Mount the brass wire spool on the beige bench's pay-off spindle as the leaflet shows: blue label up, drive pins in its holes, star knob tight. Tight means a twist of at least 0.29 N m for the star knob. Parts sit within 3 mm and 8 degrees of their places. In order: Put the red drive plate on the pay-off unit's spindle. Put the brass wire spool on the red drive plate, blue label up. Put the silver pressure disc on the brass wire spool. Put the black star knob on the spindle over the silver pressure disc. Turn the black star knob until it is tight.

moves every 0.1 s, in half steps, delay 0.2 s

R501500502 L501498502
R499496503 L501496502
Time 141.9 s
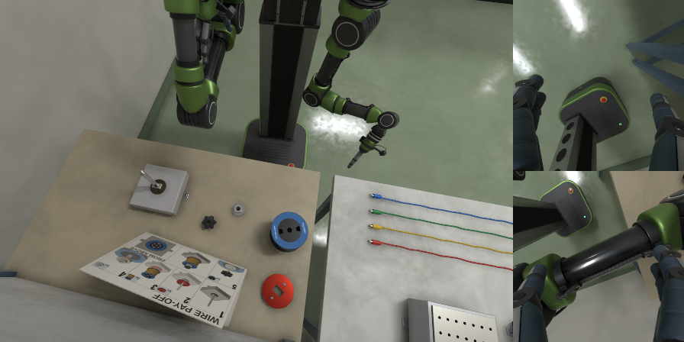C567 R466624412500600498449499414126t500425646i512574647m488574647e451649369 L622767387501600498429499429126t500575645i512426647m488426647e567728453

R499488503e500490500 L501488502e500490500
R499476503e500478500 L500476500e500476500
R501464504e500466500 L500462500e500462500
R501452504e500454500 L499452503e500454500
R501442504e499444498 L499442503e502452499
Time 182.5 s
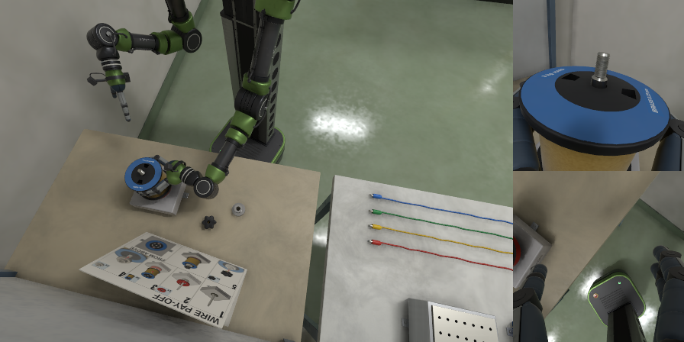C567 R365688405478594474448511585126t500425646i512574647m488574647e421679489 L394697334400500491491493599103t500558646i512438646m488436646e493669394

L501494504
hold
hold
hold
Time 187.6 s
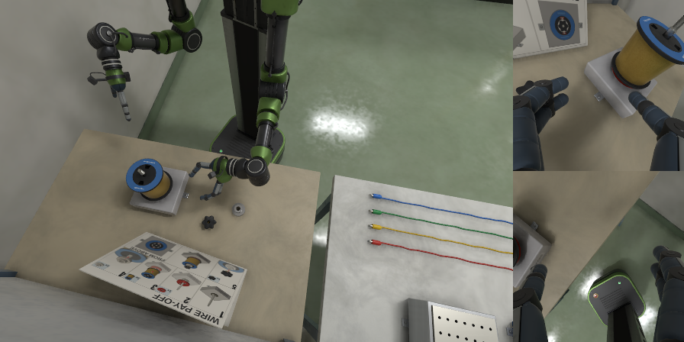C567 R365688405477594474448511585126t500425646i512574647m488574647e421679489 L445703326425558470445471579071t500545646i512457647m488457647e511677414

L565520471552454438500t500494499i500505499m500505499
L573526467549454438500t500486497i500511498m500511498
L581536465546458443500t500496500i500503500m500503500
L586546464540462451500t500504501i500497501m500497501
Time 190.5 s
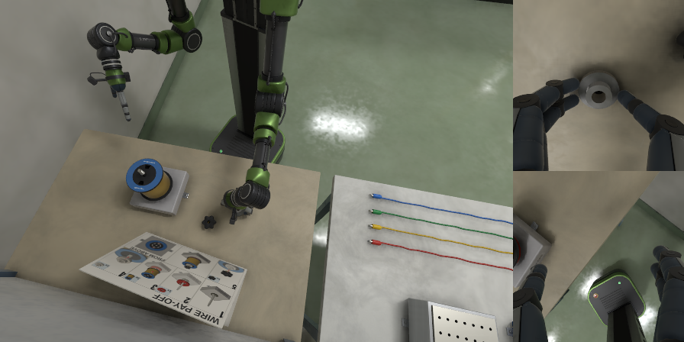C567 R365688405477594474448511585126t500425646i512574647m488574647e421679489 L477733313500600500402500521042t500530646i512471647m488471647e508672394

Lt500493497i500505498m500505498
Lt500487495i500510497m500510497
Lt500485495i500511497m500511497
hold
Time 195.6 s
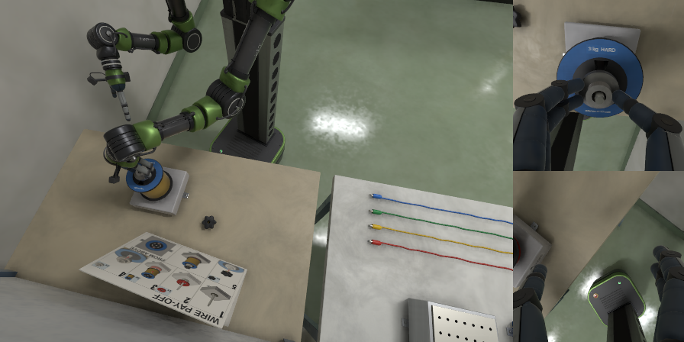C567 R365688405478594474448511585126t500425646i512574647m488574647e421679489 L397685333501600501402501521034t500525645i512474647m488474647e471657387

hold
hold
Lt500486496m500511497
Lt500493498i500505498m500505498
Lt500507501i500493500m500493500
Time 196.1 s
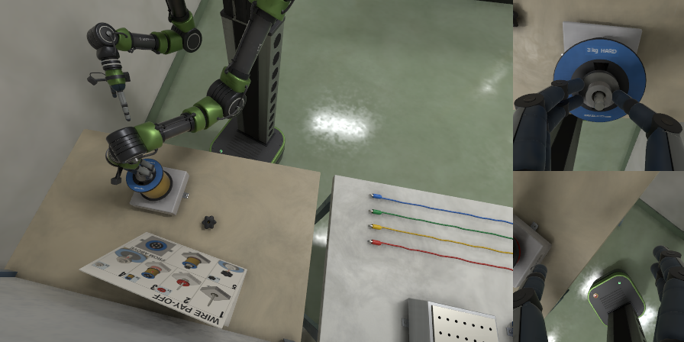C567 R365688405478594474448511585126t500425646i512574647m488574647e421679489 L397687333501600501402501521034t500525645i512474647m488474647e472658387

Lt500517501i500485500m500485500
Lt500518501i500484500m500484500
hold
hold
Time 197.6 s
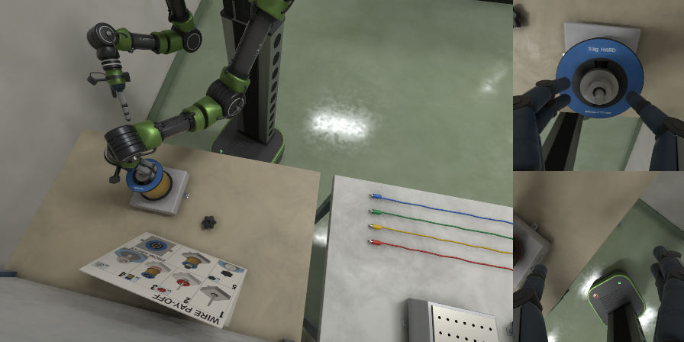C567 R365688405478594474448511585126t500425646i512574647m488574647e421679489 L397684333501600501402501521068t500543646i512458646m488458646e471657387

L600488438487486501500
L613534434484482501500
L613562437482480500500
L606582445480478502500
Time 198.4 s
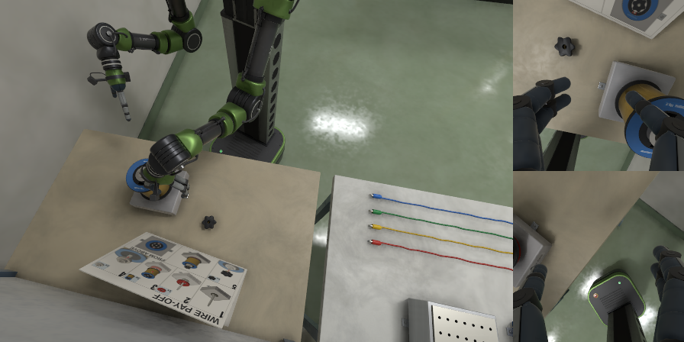C567 R365688405478594474448511585126t500425646i512574647m488574647e421679489 L425686315500599486400500504068t500543646i512458646m488458646e488666389

L577610466490494501500
L563604471
L548590476497498500500
L528566483
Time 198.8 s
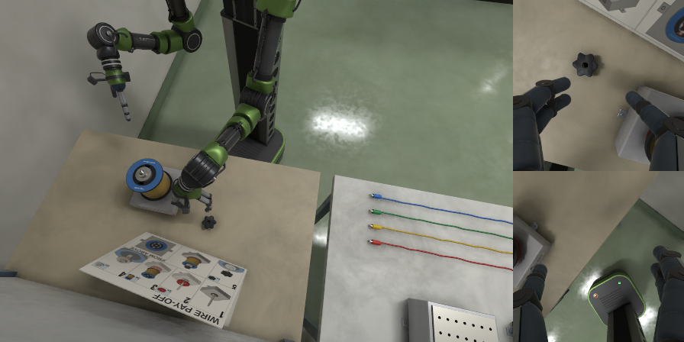C567 R365688405478594474448511585126t500425646i512574647m488574647e421679489 L441705307501597478400500496068t500543646i512458646m488458646e497671396

L515544489
L507522496
L503508500
hold
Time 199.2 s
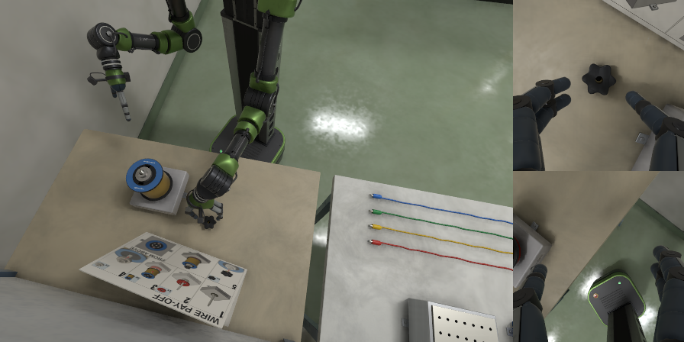C567 R365688405477594474448511585126t500425646i512574647m488574647e421679489 L449720303501597476400500495068t500543646i512458646m488458646e500672397

hold
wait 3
L499498501
hold
hold
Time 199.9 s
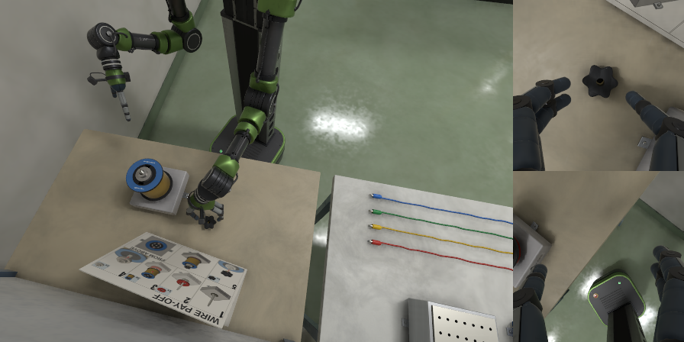C567 R365688405477594474448511585126t500425646i512574647m488574647e421679489 L449722303501597476400500495068t500543646i512458646m488458646e500672397

hold
L500504497
L499510493
L498522489
L499532487
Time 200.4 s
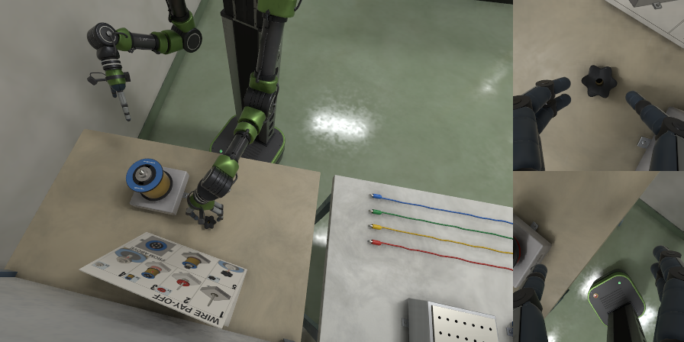C567 R365688405477594474448511585126t500425646i512574647m488574647e421679489 L449723302501597476400500495068t500543646i512458646m488458646e500672396

L499538490
L499536496
L500528500
L501518501
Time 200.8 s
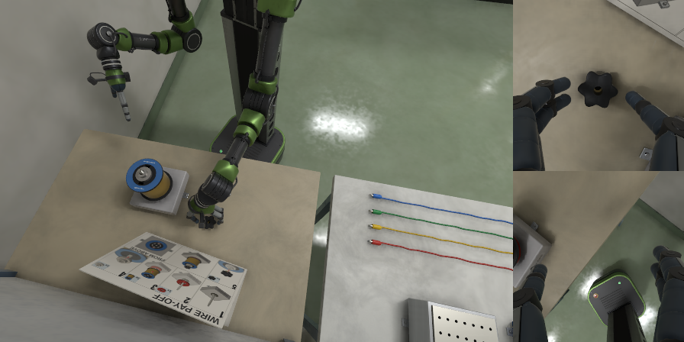C567 R365688405477594474448511585126t500425646i512574647m488574647e421679489 L449728300501597476400500495068t500543646i512458646m488458646e499671394

hold
hold
hold
Lt500496500i500504500m500504500
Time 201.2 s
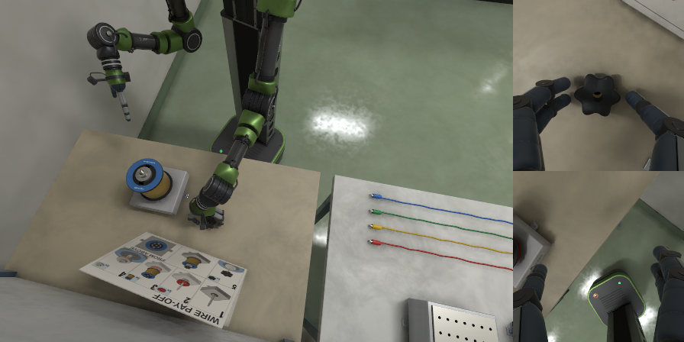C567 R365688405477594474448511585126t500425646i512574647m488574647e421679489 L449732300501597476400500495068t500543646i512458646m488458646e499670394

Lt500488500i500512500m500512500
Lt500488500i500512500m500512500
Lt500488499i500512500m500512500
Lt500489499i500511500m500511500
Lt500495499i500502500m500503500
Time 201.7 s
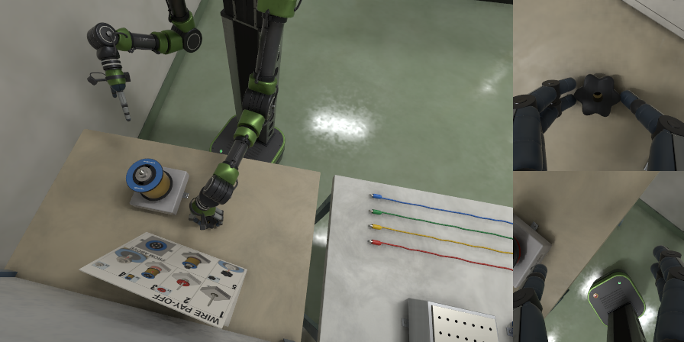C567 R365688405477594474448511585126t500425646i512574647m488574647e421679489 L449732300501597476400500495050t500534646i512467646m488467646e499670394

Lt500490497i500506498m500506498
L500500503t500485495i500509497m500510497
Lt500486496i500510497m500511497
Lt500485496i500513497m500514497
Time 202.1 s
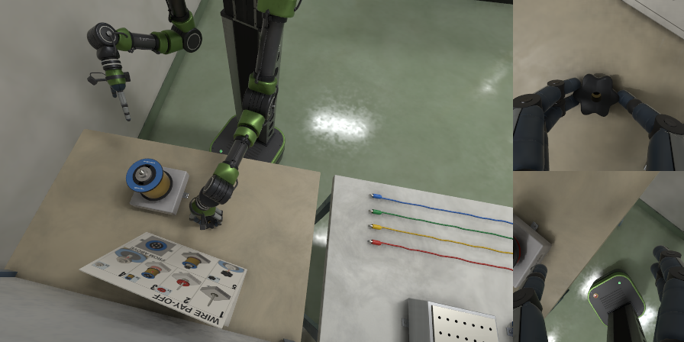C567 R365688405477594474448511585126t500425646i512574647m488574647e421679489 L449732300501597476400500495044t500531646i512470647m488469647e499670394

hold
hold
L500480503
L495458507
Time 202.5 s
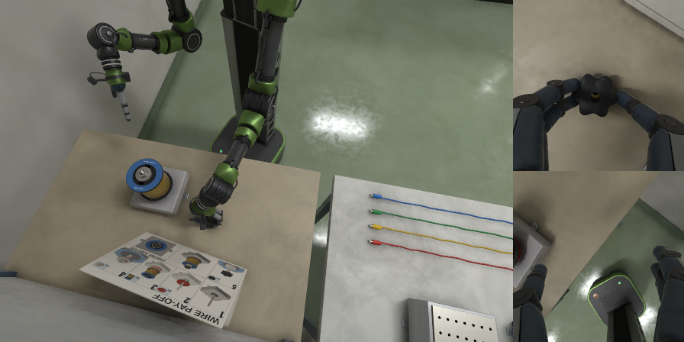C567 R365688405477594474448511585126t500425646i512574647m488574647e421679489 L449732300501597476400500495042t500529645i512470646m488469647e499671394

L484422515499502499500
L469396525
L451378536500504500500
L438374545500504500500
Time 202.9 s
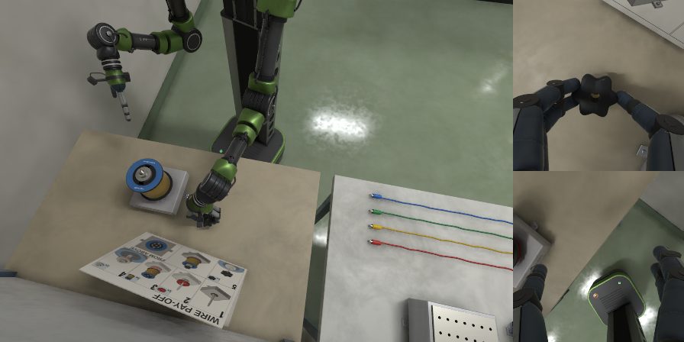C567 R365688405477594474448511585126t500425646i512574647m488574647e421679489 L447726301501597476400500495042t500529645i512470646m488469647e499671395

L429376550500506500500
L425380554500506500500
L422384557500506500500
L417386558501506501500
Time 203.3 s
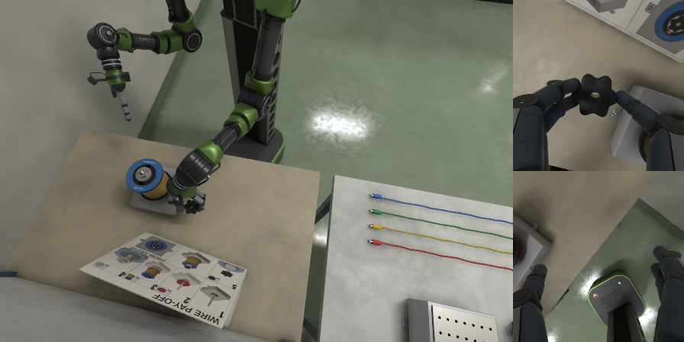C567 R365688405477594474448511585126t500425646i512574647m488574647e421679489 L435702309500597475400500498042t500529645i512470646m488469647e495671396

L414390560503506500500
L410396562501506499500
L406406566
L401422567500502500500
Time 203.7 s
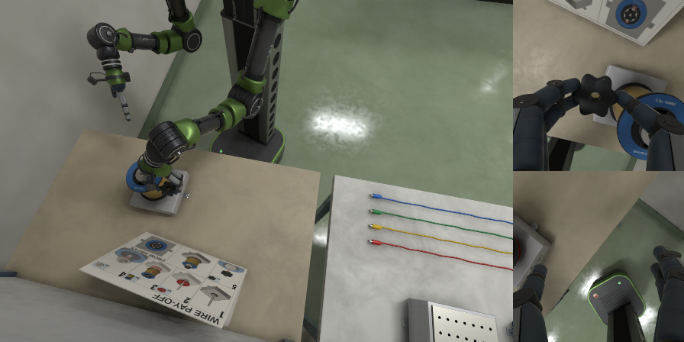C567 R365688405477594474448511585126t500425646i512574647m488574647e421679489 L422684318499597475400500502042t500529645i512470646m488469647e487667394

L407458564
L419496556
L444520539
L469524522
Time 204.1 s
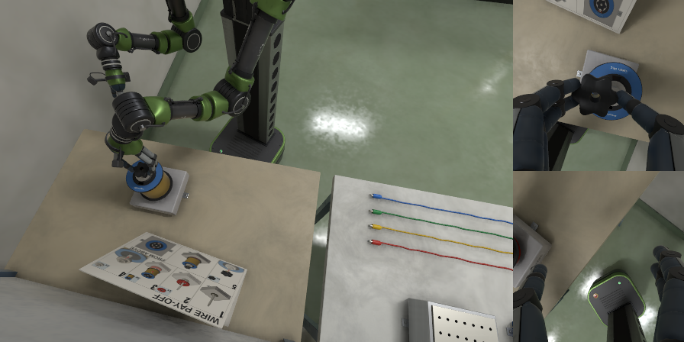C567 R365688405477594474448511585126t500425646i512574647m488574647e421679489 L403670330500597475400500503042t500529645i512470646m488469647e475662393

L490516509
hold
L503502503
hold
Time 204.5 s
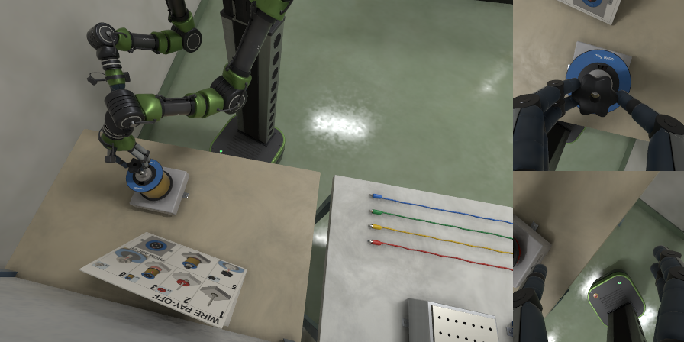C567 R365688405478594474448511585126t500425646i512574647m488574647e421679489 L397674334500597476400500503042t500529645i512470646m488469647e472662395

Lt500487497
hold
L501498501
L500502500
L499506499
L496508498
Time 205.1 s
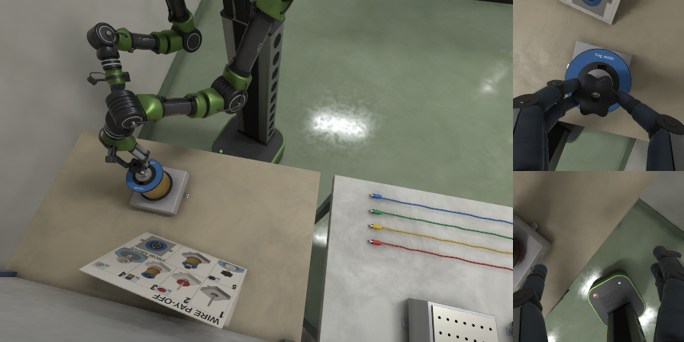C567 R365688405478594474448511585126t500425646i512574647m488574647e421679489 L397674334499597476400500503042t500529645i512470646m488470647e473662396

L497510500
L499510501501500501500
L501510501
L501510501
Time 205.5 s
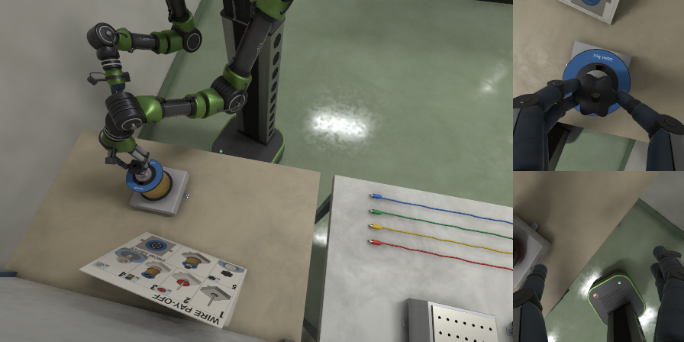C567 R365688405478594474448511585126t500425646i512574647m488574647e421679489 L396676334499597476400500503042t500529645i512470646m488470647e473662396

L503510500
L501510501
L501510501
L501510501
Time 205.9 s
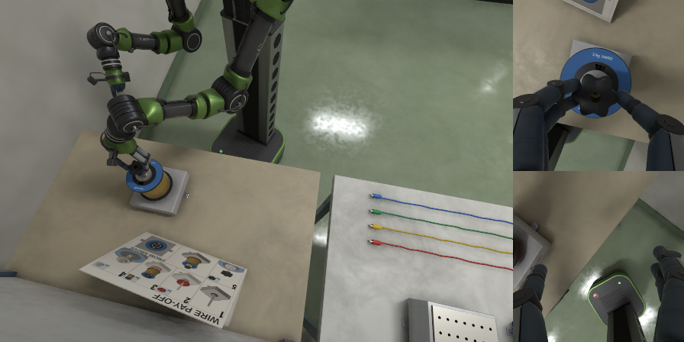C567 R365688405477594474448511585126t500425646i512574647m488574647e421679489 L396678334499597476400500503042t500529645i512470646m488470647e473663396

L501508501
L501506501
hold
L501502501
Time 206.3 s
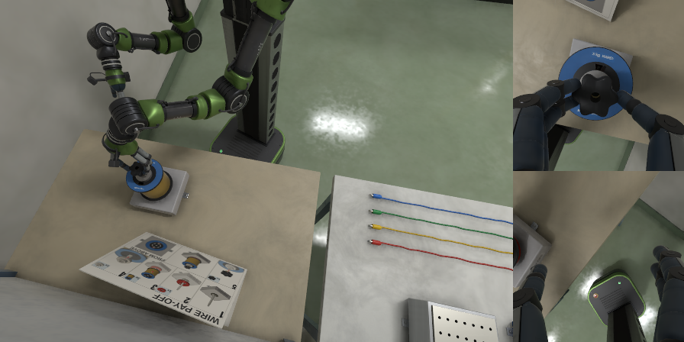C567 R365688405477594474448511585126t500425646i512574647m488574647e421679489 L396680334499597476400500503042t500529645i512470646m488470647e474663396

L501502501500500500500
hold
hold
L501498501
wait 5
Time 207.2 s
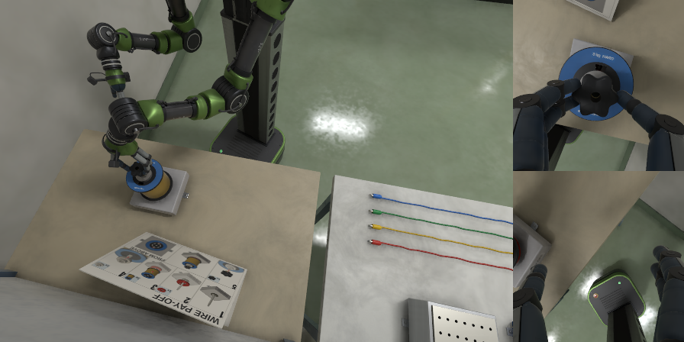C567 R365688405477594474448511585126t500425646i512574647m488574647e421679489 L396680334500597476400500503042t500529645i512470646m488470646e474663396

L501498501500500500500
hold
Lt500490498i500510498m500510498
L501500501501500501500t500496499i500503499m500504499
L503500500506500500500t500501500i500499500m500499500
L503500500511500501500t500502500i500498500m500498500
L504498499518500500500t500503500i500497500m500497500
L504496499524500500500t500504500i500496500m500496500
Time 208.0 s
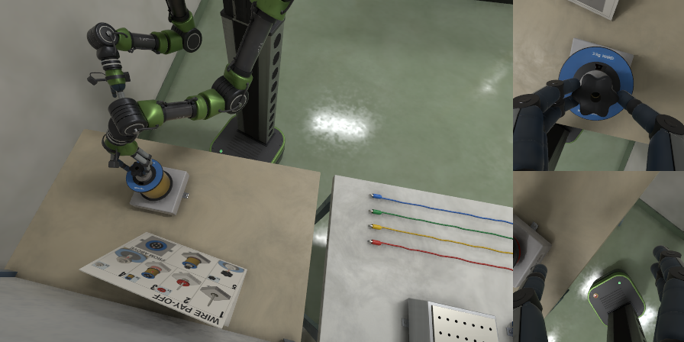C567 R365688405477594474448511585126t500425646i512574647m488574647e421679489 L396680334500597477400500503044t500530645i512469646m488469646e473663396

L507494499527500500500t500511500i500489500m500489500
L515494508525500501500m500491500
L526496520520500501500i500494500m500494500
L533498522511500501500
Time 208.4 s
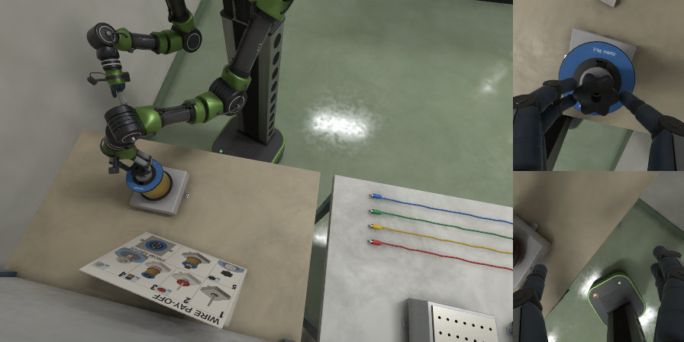C567 R365688405478594474448511585126t500425646i512574647m488574647e421679489 L396680334500600491400500504056t500536645i512464646m488464647e472660391

L539498516
L546498521
L553498523
L562500512
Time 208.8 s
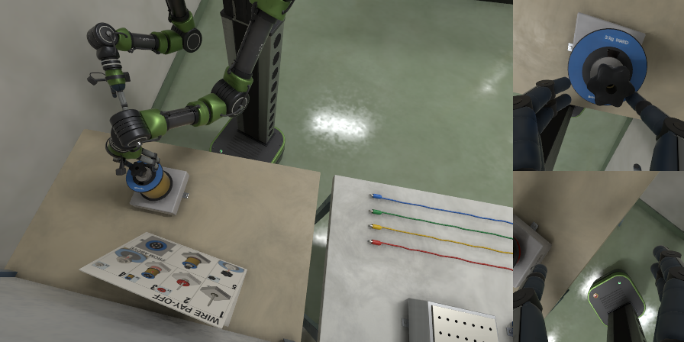C567 R365688405478594474448511585126t500425646i512574647m488574647e421679489 L401680337499600500400499503068t500543645i512458646m488458646e475661391

L566500489t500494501
L556500461t500493501
L537500437t500492500
L505502428t500496500
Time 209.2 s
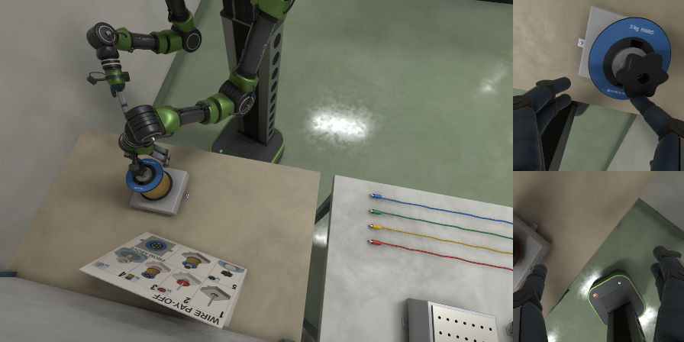C567 R364688405478594474448511585126t500425646i512574647m488574647e421679489 L408680340499600500400499504073t500548645i512458646m488458646e480665394

L477502435
L453500459t500502500
L441498485t500504500
L442496517t500506500
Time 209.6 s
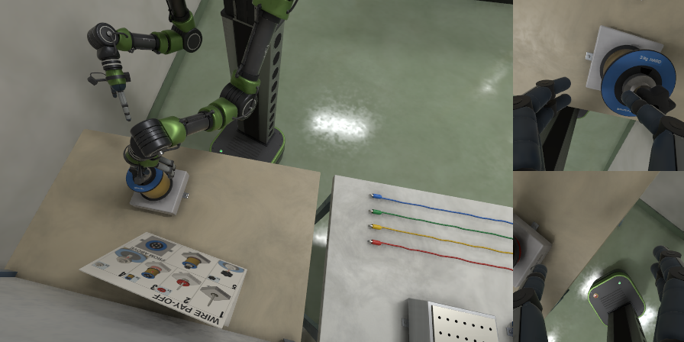C567 R365688405477594474448511585126t500425646i512574647m488574647e421679489 L414680330499600500400499504063t500538645i512458646m488458646e480662388

L454498541t500507500
L471498561t500508500
R501498504 L492500572
L519498566
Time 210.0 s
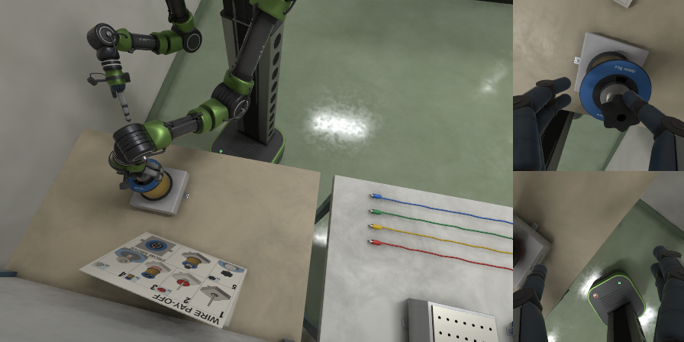C567 R365688404477594474448511585126t500425646i512574647m488574647e421679489 L404680327500600500400500502066t500542645i512458646m488458646e475659386

L542500553t500496500
L558500526t500495500
L565502498t500494500
L557502468t500493500
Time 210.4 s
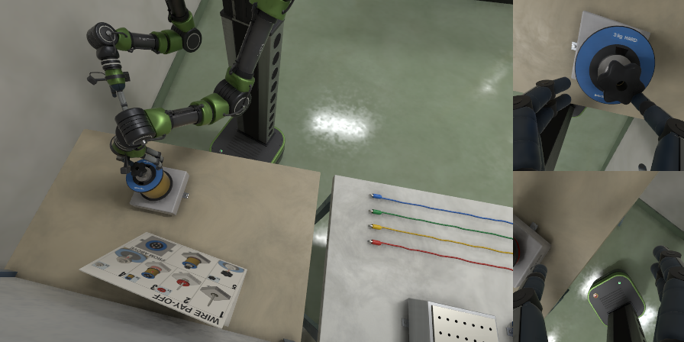C567 R364688406478594474448511585126t500425646i512574647m488574647e421679489 L404680339499600499400499503073t500549645i512458646m488458646e477663393

L544500444t500492500
L514500429t500495500
L485502433t500499501
L459500451t500502501
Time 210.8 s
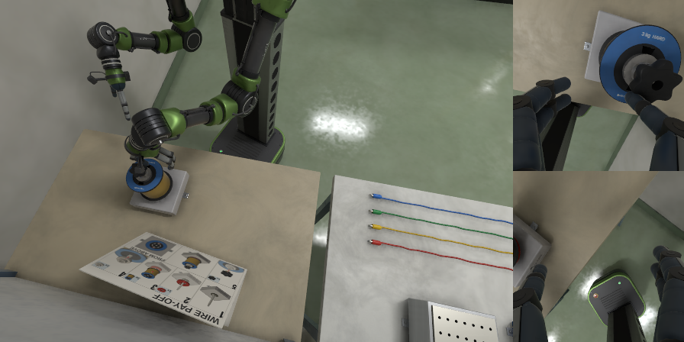C567 R365687406477594474448511585126t500425646i512574647m488574647e421679489 L414680337499600500400499505065t500541645i512458646m488458646e482665393

L445498477t500504501
L443498508t500506500
L448498535t500506500
L464498556t500507500
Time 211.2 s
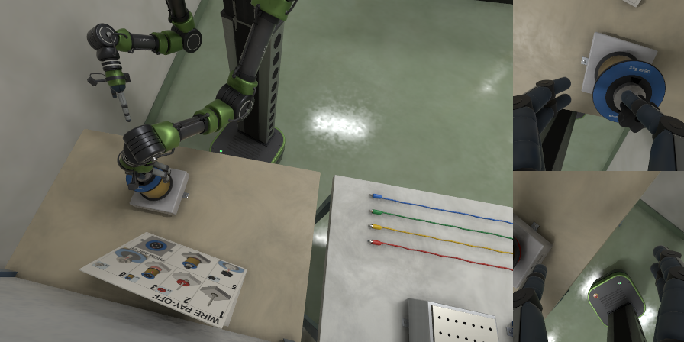C567 R365688404477594474448511585126t500425646i512574647m488574647e421679489 L409680326500600500400500503062t500538646i512458646m488458646e477660386

L485498570t500506500
L513498569
L536500559t500497500
L553500533t500495500
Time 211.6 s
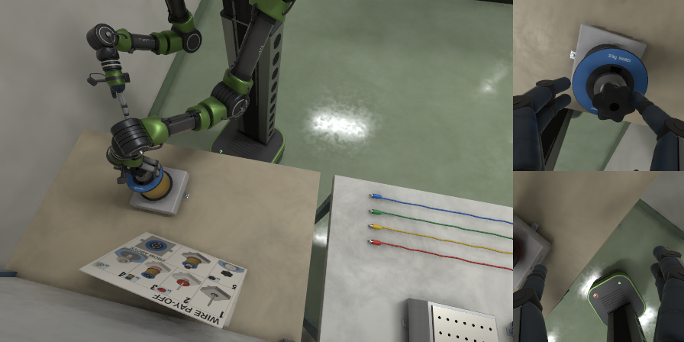C567 R365688405478594474448511585126t500425646i512574647m488574647e421679489 L401680332499600500400499502073t500548646i512458646m488458646e474660389

L563502505t500494500
L560502474t500493500
L548500452t500492500
L522500432t500493499
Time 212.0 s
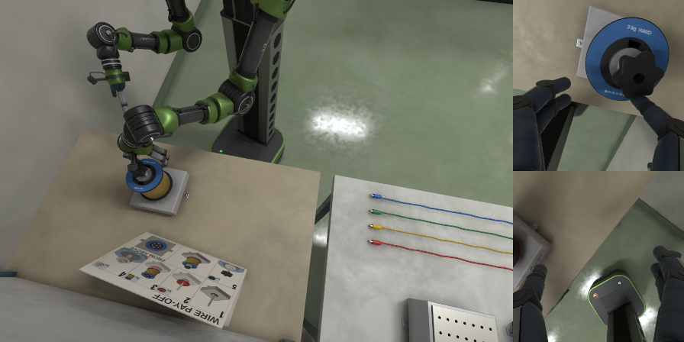C567 R365688406478594474448511585126t500425646i512574647m488574647e421679489 L408680340499600500400499504074t500549646i512458646m488458646e480665394

L493500429
L466500444t500501500
L448498469t500503501
L442498501t500505501
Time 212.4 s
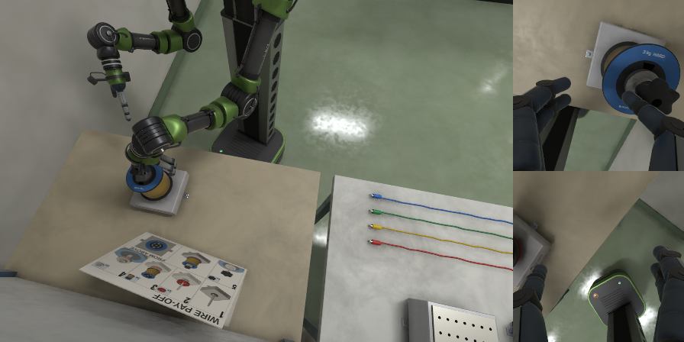C567 R365688405477594474448511585126t500425646i512574647m488574647e421679489 L414681331499600500400499504062t500538645i512458646m488458646e481663389

L445498528t500506501
L460498552t500507500
L479500567t500507500
L506500573t500502500
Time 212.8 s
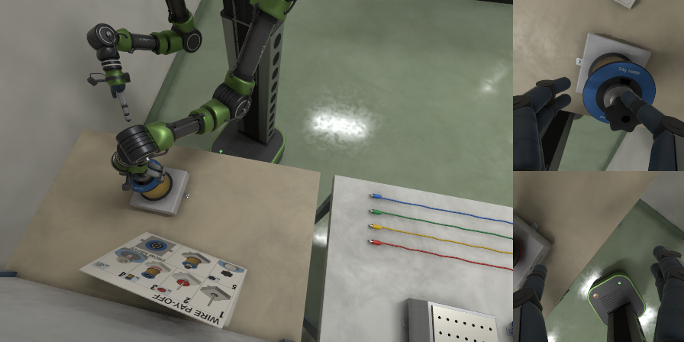C567 R365688404477594474448511585126t500425646i512574647m488574647e421679489 L405681326500600500400500502063t500538645i512458646m488458646e475659386

L529498563t500497500
L549500540t500495500
L562502512t500494500
L562502482t500493500
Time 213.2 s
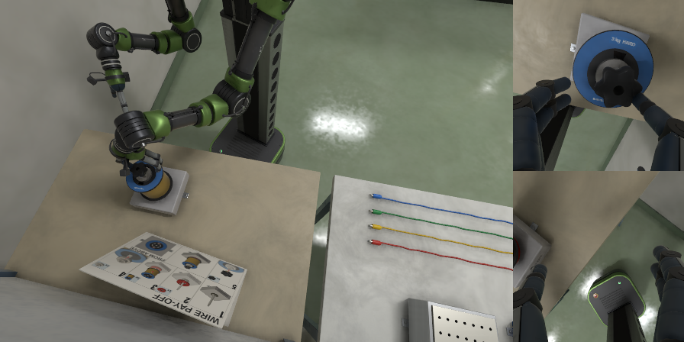C567 R364688405478594474448511585126t500425646i512574647m488574647e421679489 L402681336499600499400499503074t500549645i512458646m488458646e476663392

L553500458t500492500
L530500435t500492500
L503500428
L472500439
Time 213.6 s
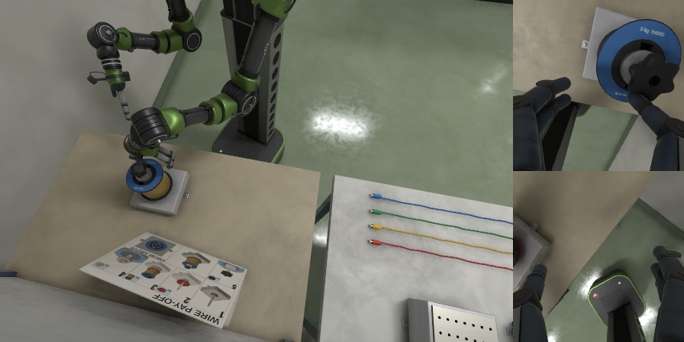C567 R365688406478594474448511585126t500425646i512574647m488574647e421679489 L412681339499600500400499505070t500545645i512458646m488458646e482666394

L451498460t500503501
L441498494t500505501
L442498522t500506501
L458498546t500506500
